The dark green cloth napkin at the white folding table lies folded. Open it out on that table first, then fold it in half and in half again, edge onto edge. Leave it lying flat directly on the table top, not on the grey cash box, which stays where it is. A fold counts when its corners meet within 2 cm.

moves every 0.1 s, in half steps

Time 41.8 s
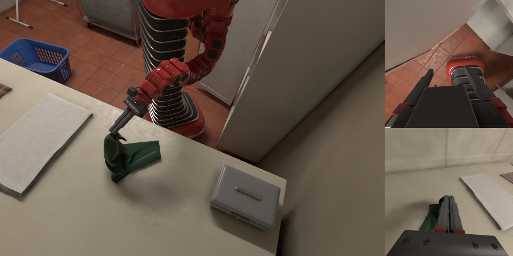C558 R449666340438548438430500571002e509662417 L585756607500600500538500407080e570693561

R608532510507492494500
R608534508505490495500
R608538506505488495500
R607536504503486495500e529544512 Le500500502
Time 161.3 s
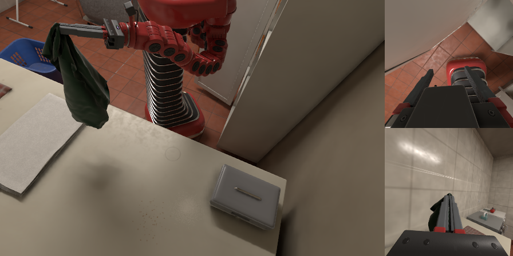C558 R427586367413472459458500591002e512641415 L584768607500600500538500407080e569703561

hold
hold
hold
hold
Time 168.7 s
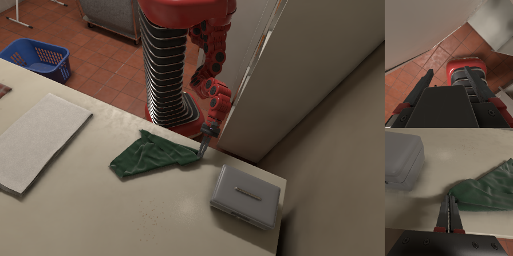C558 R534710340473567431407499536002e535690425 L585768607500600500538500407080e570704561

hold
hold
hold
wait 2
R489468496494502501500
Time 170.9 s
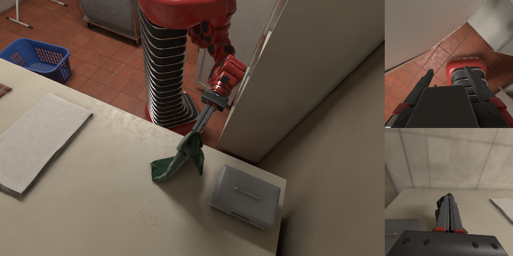C558 R519636328452523415413500549002e551661413 L584768607500600500538500407080e570704561

R491358477475504516500
R495362478475504516500
R497368478474502514500
R500384482478502513500
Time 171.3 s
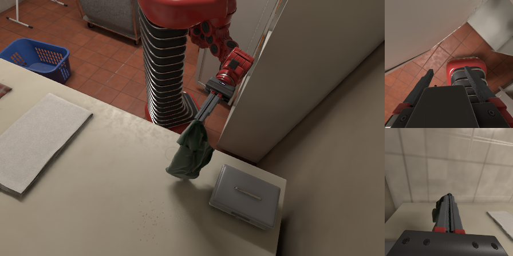C558 R517613323449508414414500551002e560648411 L585768607500600500538500407080e570704561

R501406484482500510500
R500438490
hold
hold
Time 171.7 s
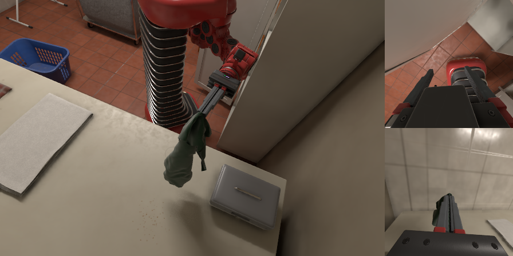C558 R518603321449501414414500551002e563641410 L585768607500600500538500407080e570704561

hold
R498496500
hold
hold
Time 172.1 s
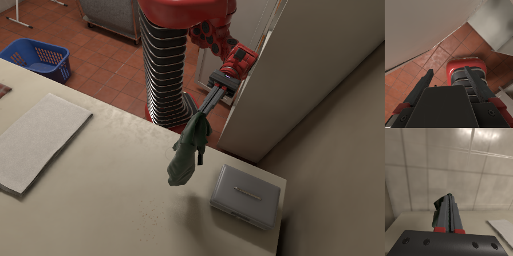C558 R518603321449500414414500551002e563641410 L585768607500600500538500407080e570704561

hold
R496498503
hold
hold
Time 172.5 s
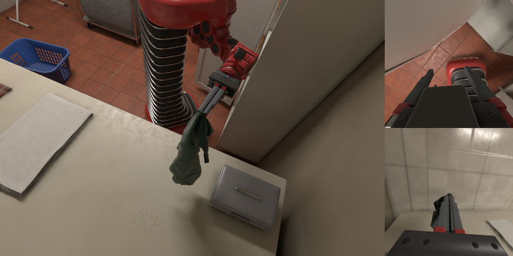C558 R518603321449500414414500551002e563641410 L585768607500600500538500407080e570704561

hold
hold
hold
hold
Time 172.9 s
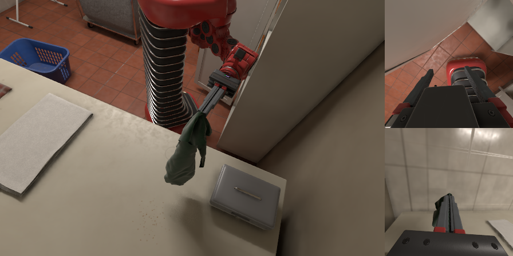C558 R518603321449500414414500551002e563641410 L585768607500600500538500407080e570704561

hold
hold
hold
hold
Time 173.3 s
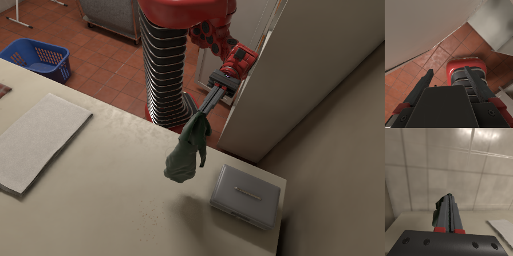C558 R518603321449500414414500551002e563641410 L585768607500600500538500407080e570704561

hold
hold
hold
hold
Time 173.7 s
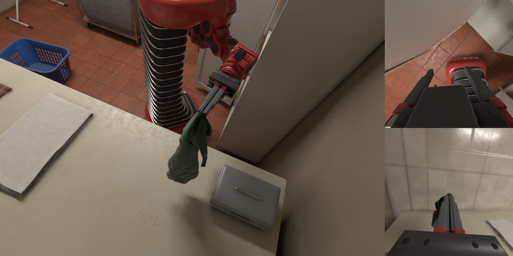C558 R518603322449500414414500551002e563641410 L585768607500600500538500407080e570704561

hold
hold
hold
hold
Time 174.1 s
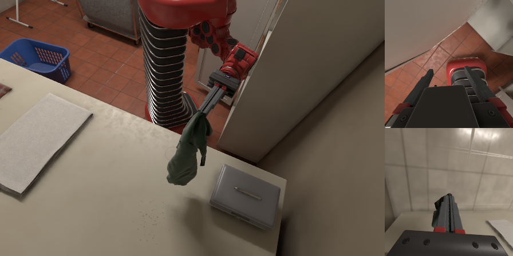C558 R518603322449500414414500551002e563641410 L585768607500600500538500407080e570704561

hold
hold
hold
hold
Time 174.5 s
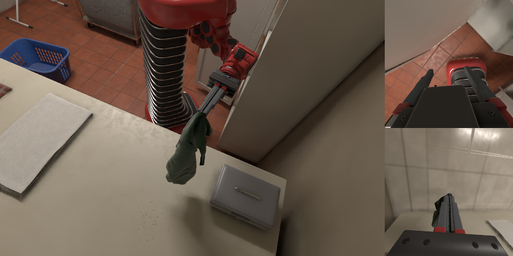C558 R518603322449500414414500551002e563641410 L585768607500600500538500407080e570704561

hold
hold
hold
hold
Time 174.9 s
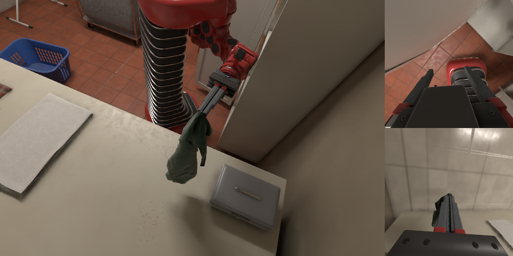C558 R518603322449500414414500551002e563641410 L585768607500600500538500407080e570704561

hold
hold
hold
hold
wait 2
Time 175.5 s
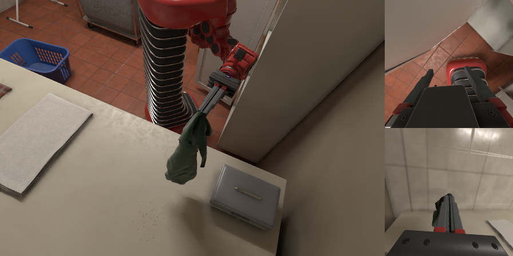C558 R518603322449500414414500551002e563641410 L585768607500600500538500407080e570704561

hold
hold
hold
hold
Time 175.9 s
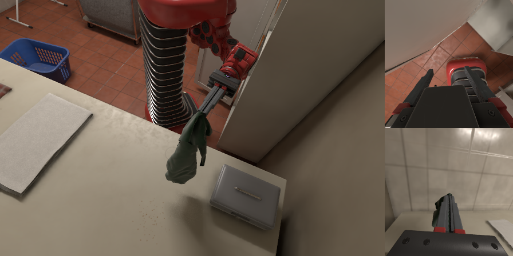C558 R518603322449500414414500551002e563641410 L585768607500600500538500407080e570704561

hold
hold
hold
hold
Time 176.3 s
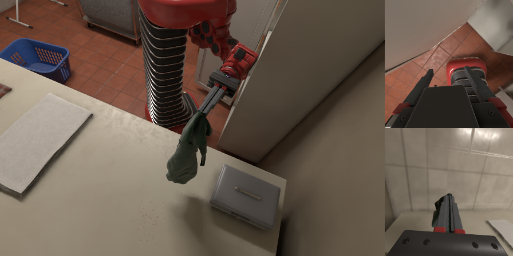C558 R518603321449500414414500551002e563641410 L585768607500600500538500407080e570704561

hold
hold
hold
hold
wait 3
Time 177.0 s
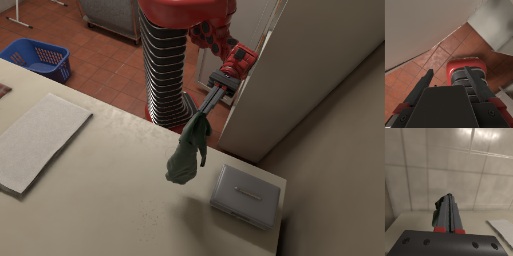C558 R518603321449500414414500551002e563641410 L585768607500600500538500407080e570704561

hold
hold
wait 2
R483526508505508497500
R472558514511514494500
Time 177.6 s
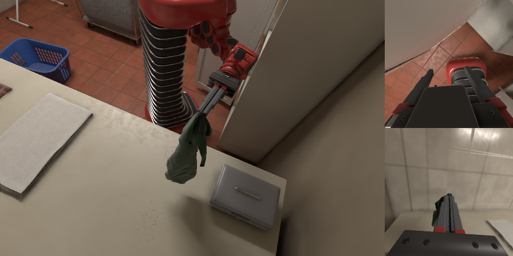C558 R518603322449500414414500551002e563641410 L585768607500600500538500407080e570704561

R458588523514520491500
R451604529518522488500
R443612532519520486500
R442614535519516486500e460560506
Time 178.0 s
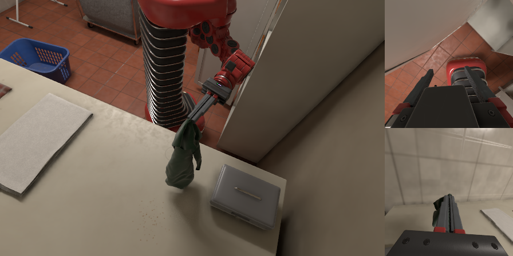C558 R512618325441510420420500560002e562649410 L585768607500600500538500407080e570704561

R437614540519514484500
R433612543518512486500
R432606545516514487500e429564513
R428606548516514487500e419564513
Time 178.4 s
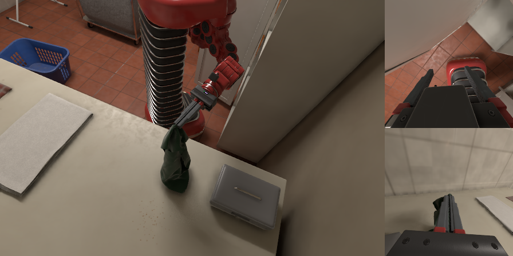C558 R503635331436521426424500565002e552659412 L585768607500600500538500407080e570704561

R427602550516514487500e415560516
R424602555515514485500e413556522
R422598557514514487500
R421596560514514487500
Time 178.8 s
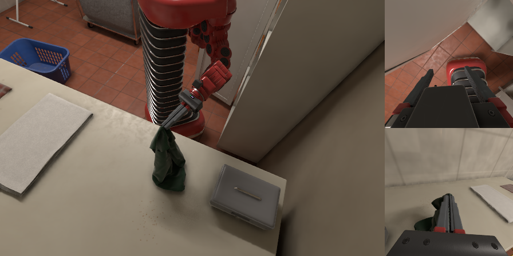C558 R494648338433529431428501570002e539668416 L584768607500600500538500408080e570704561

R421594560514514487500
R421594562514516487500
R419590564512516487500
R420588566510516488500
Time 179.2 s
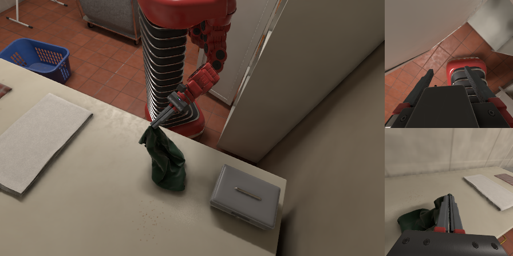C558 R482663347430537438434500575002e526675421 L584768607500600500538500407080e570704561

R416584569508516488500
R417582573508516490500
R418580574508518490500
R416578577508518490500
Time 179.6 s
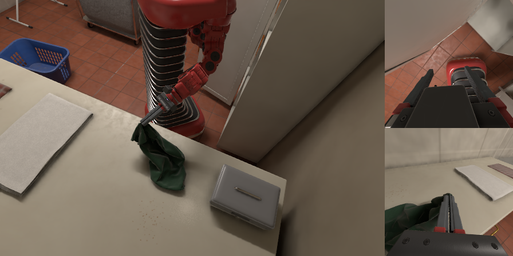C558 R469677359427544447441500581002e515682429 L584768607500600500538500407080e570704561

R416576577506518491500
R418572576506518491500
R416570579504518491500
R416570579504518491500
